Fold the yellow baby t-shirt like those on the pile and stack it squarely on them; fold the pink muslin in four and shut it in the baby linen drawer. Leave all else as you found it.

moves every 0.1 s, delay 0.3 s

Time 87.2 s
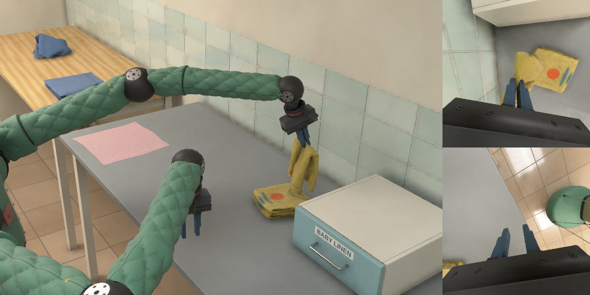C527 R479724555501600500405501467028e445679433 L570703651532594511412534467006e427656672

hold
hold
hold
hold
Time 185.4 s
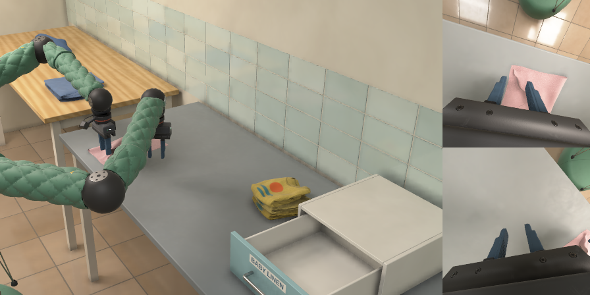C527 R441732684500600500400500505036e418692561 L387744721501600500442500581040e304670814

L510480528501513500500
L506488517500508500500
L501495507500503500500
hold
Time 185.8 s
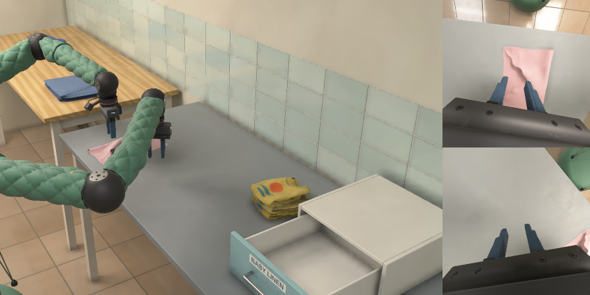C527 R441732684500600500400500505036e418692561 L392732732500600500458500591036e298667817

hold
R499498513500497500500 L497501497500499500500
R500498527500494500500 L496503494500498500500
R500499537500491500500 L496504493500497500500
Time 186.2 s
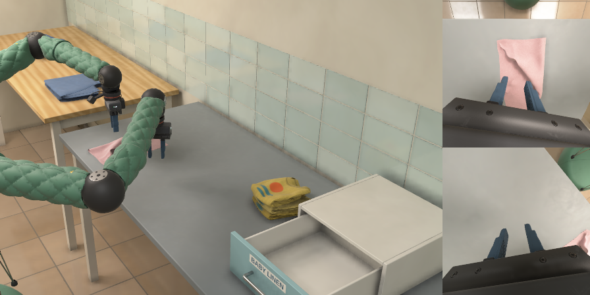C527 R441732684500600500400500505036e418692561 L394729737500600500464500593036e297667818

R501499541500490500500 L496505492500497500500
R501499543500489500500 L495505491500497500500
R501500546500488499500e513499549 L494505490500496500500
R500501548500487499500e511497549 L494506490500495500500
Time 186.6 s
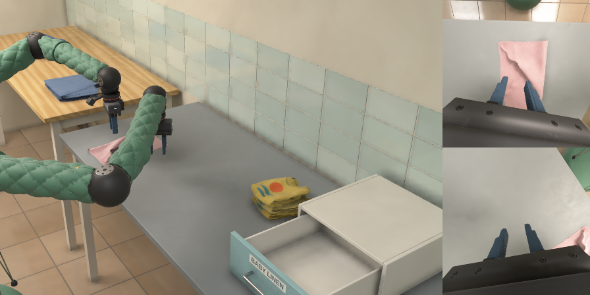C527 R441732693500600500400500498036e421692570 L393730735500600500462500592036e298667818

R499501548500486500500 L494507490500495500500
R498502546500486500500 L494508490500496500500
R498502545501486500500 L495508490500496499500
R497503542501488500500 L495508490500495499500
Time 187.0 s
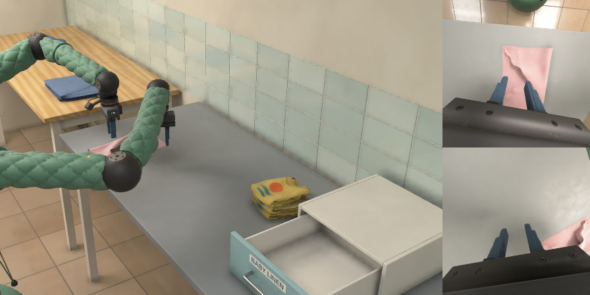C527 R442733712500600499402500480036e426690588 L391733731500600500457500590036e299667817

R496505540500490501500e503504545 L494508490500495500497e507502495
R496506538499491501500e501503544 L494508491500496500500e507502495
R496507536499491501500e500505542 L494507492500496500500e506508498
R496509532500492501500 L495508493500495500500e506510499
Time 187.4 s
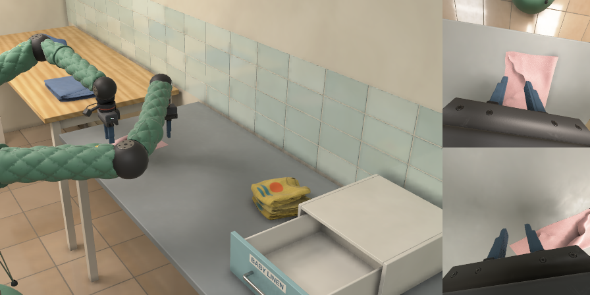C527 R442734731499600499408499462036e428691606 L390737727500600500451500587036e301669816

R496510529500493501500 L495508493500496500500
R496510525500493501500 L496506493500496500500
R495509522499493501500 L496506494500497500500
R496508518499494500500 L496505495500497500500
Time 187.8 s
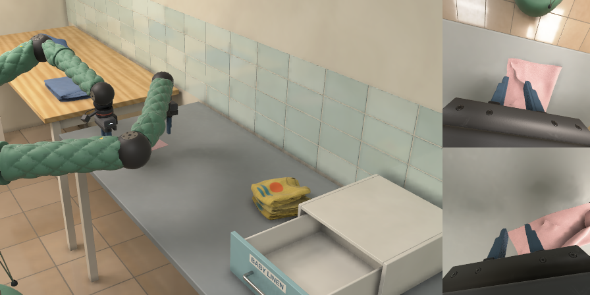C527 R441738746497600498413496450036e428692622 L388741723500600500445500584033e303669814

R496506515500496500500 L496504496
R497503508500498500500 L497502498500498499500
R498500502500499500500
R499498500 L499498500500500500500
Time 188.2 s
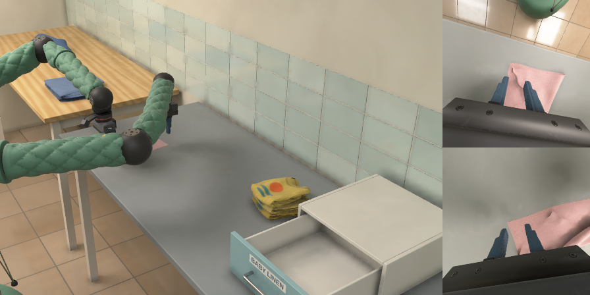C527 R439743756496600496419494442036e428694632 L387745721500600501441499581033e304670813

hold
hold
R494499497500503500500 L499499500500500499500
R489499495500507499500 L499500500
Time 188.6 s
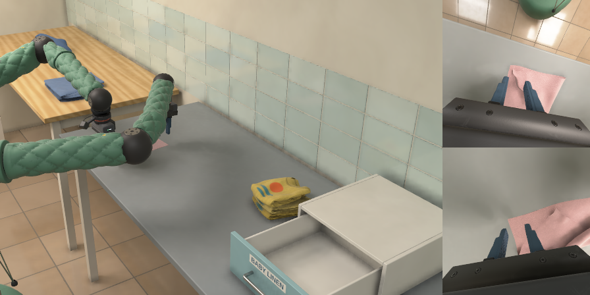C527 R439744758495600496420494440036e427695634 L386745720500600501440499580033e304670813

R486498493500509499500 L498500500501500499500
R484498492499511499500e500499498 L498500500501500498500
R483499491499512499500 L498500500501500498500
R483499492499513498497 L498501500502500498500
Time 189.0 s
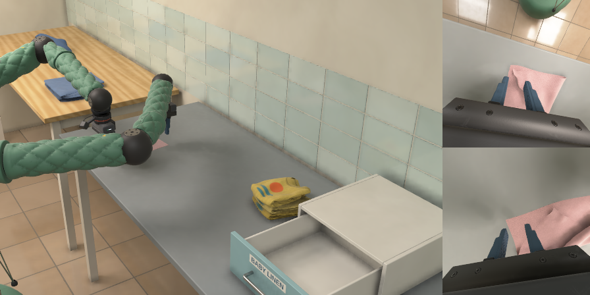C527 R437744757496600496417494444036e428695633 L386746720501600501440500580033e304670813

R483499491499514498500 L499501500502500498500
R482500491499514499500 L499502500502500498500
R483500491499515499500 L499503500501500498500
R484501492499515499500 L498503500501500497497
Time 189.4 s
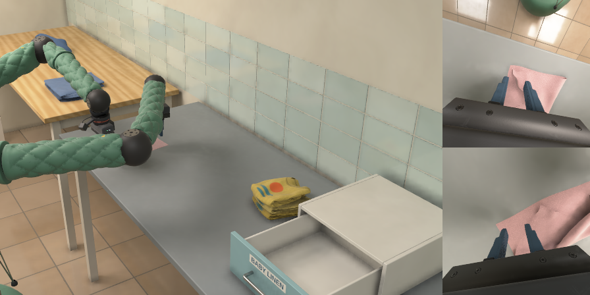C527 R431744753497600496409496459036e428693629 L386746720503600503440500580033e304670813

R485501492499515498500 L498503500502500497500e502500499
R486501492499514499500 L499503500
R488502493499512499500 L499503500
R489506494499510500500 L499505500
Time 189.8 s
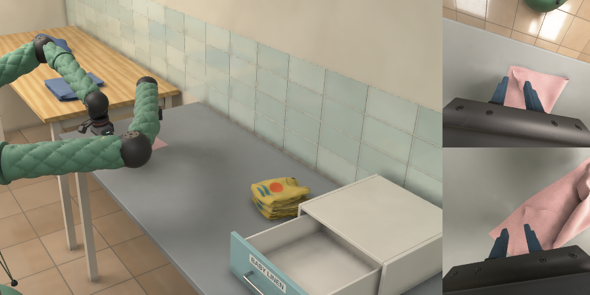C527 R424745749498600495402498480033e428693626 L386748720506600505440500580030e304670813

R490508496498508500500 L499504501
R491509496498508500500 L499504500
R492509496499508500500 L498504500
R493508496499507500500e500505504 L498504500
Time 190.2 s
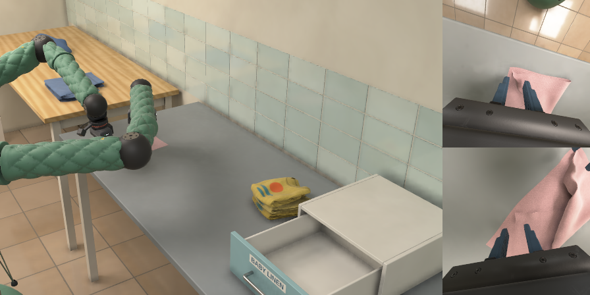C527 R419747746499600494400499498033e429694624 L386750720508600506440499580030e305669813

R495508497499506500500e500504504 L499503500
R496507499499505500500 L499502500
R497504499
hold
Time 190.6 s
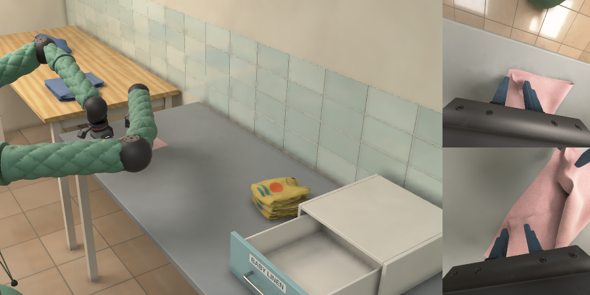C527 R417751744498600492400499509033e429695623 L386753720508600506440499580030e305671813

L498499500
hold
hold
R500499500 L499501500
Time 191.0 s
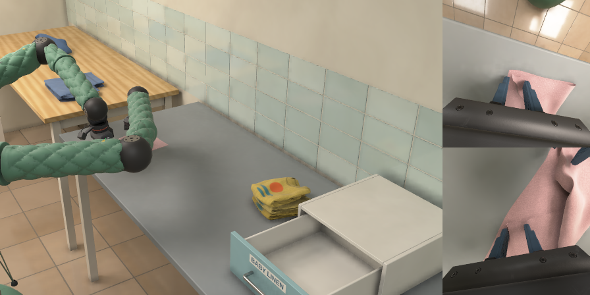C527 R416754744498600492401499514033e429696623 L386754720508600506440499580030e306671813

R502501500 L499503501
R502503499 L499503501
R500503499 L500502500
R498501500 L499501500
R498500500 L499501500
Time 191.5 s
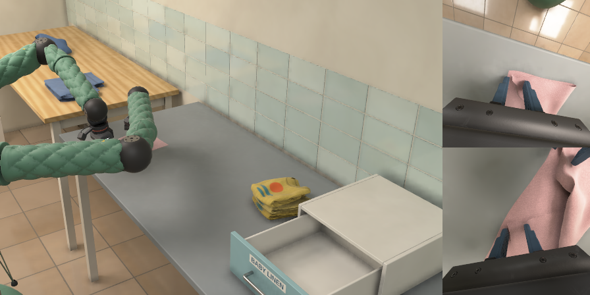C527 R416754744498600492401499514033e429696623 L386755720508600506440499580030e306672813

R499500500
R499500500 L499500500
R499500500 L499500500
R499500500500500500497
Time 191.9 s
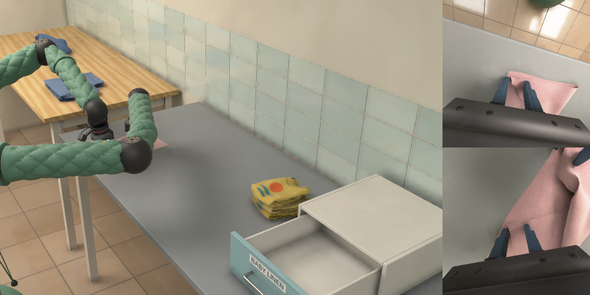C527 R416756744498600492401499514033e429697623 L386756720508600506440499580030e306672813

R499501500
hold
R499500500
R498500500500500500497 L499500500500500499497
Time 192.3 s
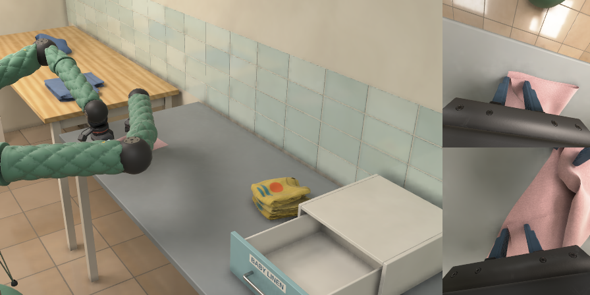C527 R417756744498600492401499514033e429697623 L386756720508600506440499580030e306672813

L499500501
R497500500500500500497 L498500502500500500492
R496500500
R496500500500500500495 L498500501500500500497
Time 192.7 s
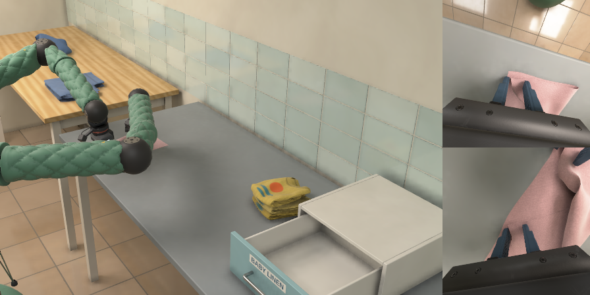C527 R417756744498600492401499514027e429697623 L386756720508599507440499580030e306672813

R496500500 L497500502
R496500500499500500496 L497500502500500499496
R496500501 L497499502
R496500501500500500496 L498500502500500500496
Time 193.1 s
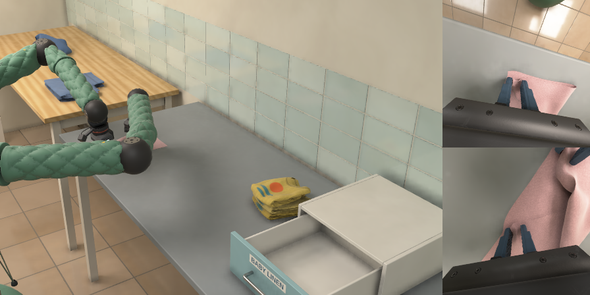C527 R416756744498600492401499514019e429697623 L386756721507599507440499580019e306672813

L498500501
R497500500500500500497 L498500501500500500497
R496500500 L497500502
R496500500500500500497 L497500502500500500497
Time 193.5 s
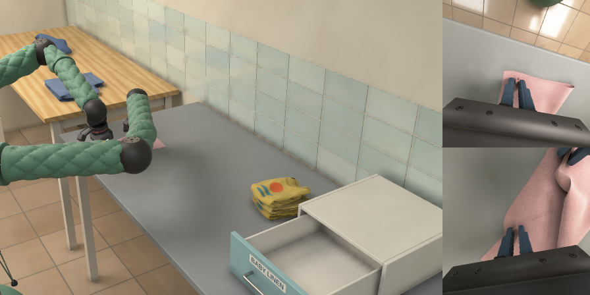C527 R415756744498600492401499514011e429697623 L385756722508599507440499580011e305672814

R496499500
R496500500 L498499501
L498500502
R497500501 L497500502
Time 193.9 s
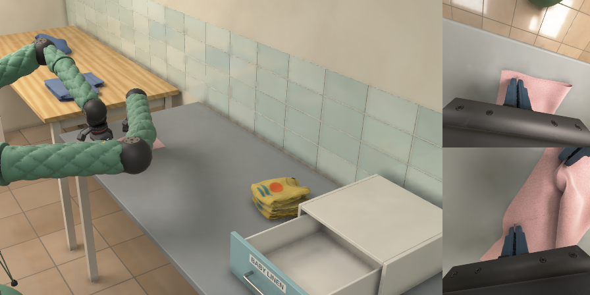C527 R414756744498600492401499514002e429697623 L385756722508599507440499580002e304673814

R497500501
hold
hold
hold
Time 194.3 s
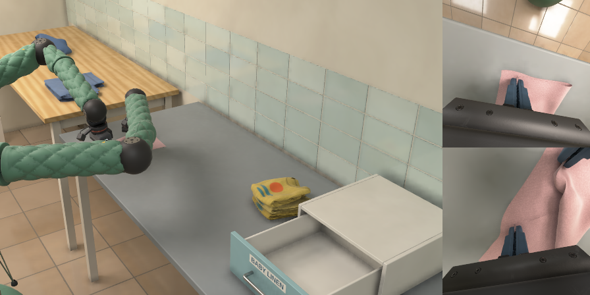C527 R413756744498600492401499514002e429697623 L384756723508599507440499580002e304673815

hold
R500497501500499500500 L499497500499500500500
R502494502500497500500 L499495500
R504491503500496500500 L498493501499499500500
R505489503501495500500 L497491501
R505489504501495500500 L497490500499500501500
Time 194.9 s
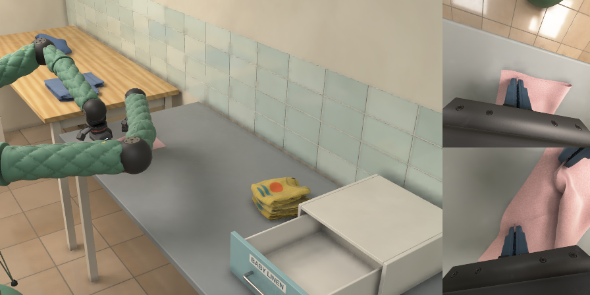C527 R413756745498600492401499513002e429697623 L384756723507600506440499580002e303673815

R505489505501495499500 L497491500
R506489506501494499500 L497491502498500501500
R506489506501494500500 L497490502498500501500
R507489507501493500500 L496490502498500501500
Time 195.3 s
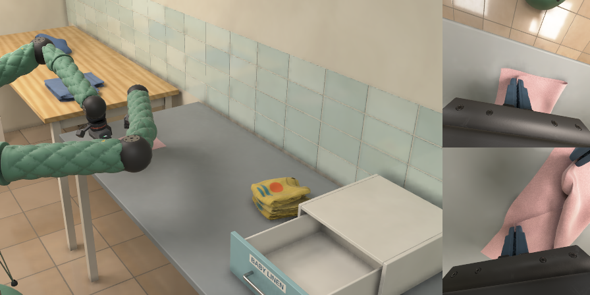C527 R416752746498600493400499506002e429696624 L384753723506600505440500580002e302672816

R508489508501491500500 L496490501499500501500
R509489510501490500500 L495490502499500501500
R510490512502489500500 L495490503499500501500
R511490514502488499500 L494490504499500501500
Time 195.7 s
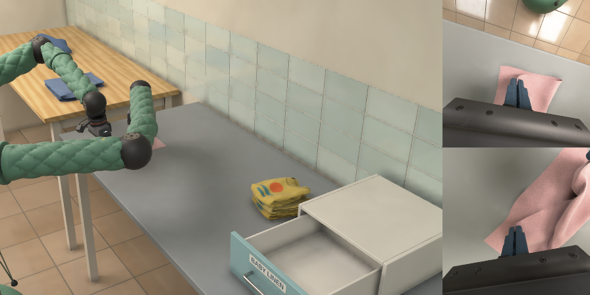C527 R419748749499600494400499496002e428695626 L383749724505600503440501580002e301671817

R510490515501488499500e498499516 L494490505499500501500
R509489517501488500500e497496520 L493490506499500502500
R508489517502488500500 L493490506e494499504
R506490516502487500500 L493490506499500501500
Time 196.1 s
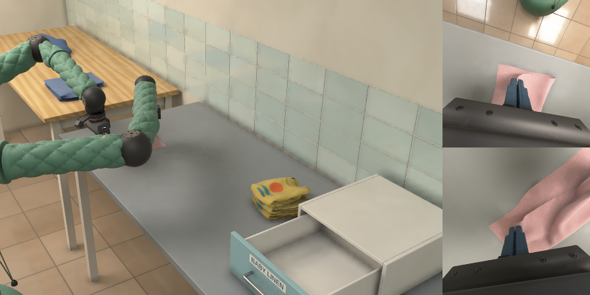C527 R424744754500600497402499479002e428694629 L381745725503600501440501580002e298670818

R503489516502487500500 L492489507499500501500
R499489515501489500500 L491490508
R496488515501491499500 L491489508
R493487515501492499500 L491488509
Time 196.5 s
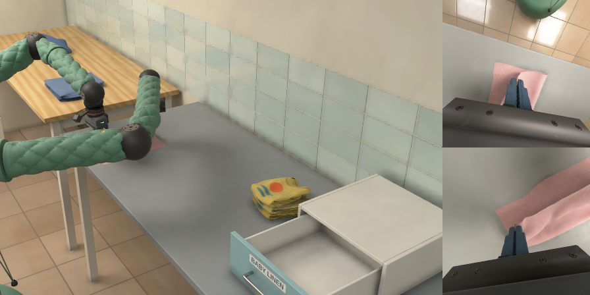C527 R428740761500600498408499461002e427691635 L378742727501600500440501580002e295668820

R494486515500494500500 L491487510
R494486516500494500500 L490487511
R493487516500494500500 L490488511
R493488516500494499500 L490490511
